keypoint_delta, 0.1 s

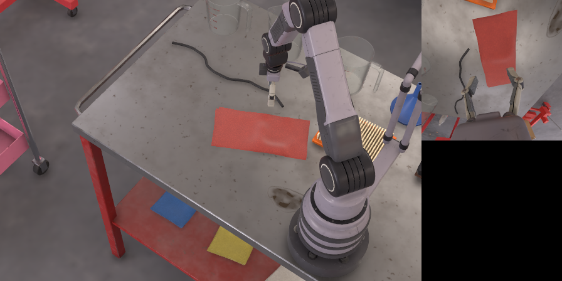R 156 1494 1189, 0 100 0, -7 0 -100, 60. Camera 1656, 0 82 57, 100 1 0

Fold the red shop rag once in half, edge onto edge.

done
